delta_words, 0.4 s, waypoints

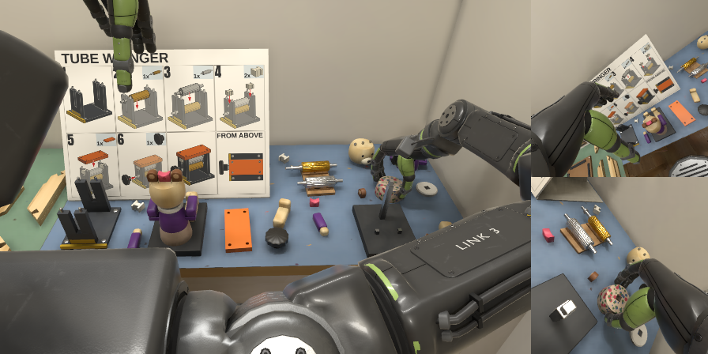R 262 517 629, 0 100 0, -45 0 89, 52, tips 15 11 125, 24 78 125, 6 79 125, -10 40 66, -22 39 59. L -158 185 460, 0 100 0, 4 0 -100, 96, tips 15 12 123, 21 -106 124, 4 -106 125, -13 -107 122, -28 -104 102. Camera 546, 0 62 78, 100 0 0

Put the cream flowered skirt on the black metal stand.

R right 0 close 20t501521497i499489499m500490498r500500497l501500497 L right 0 tipaway 0
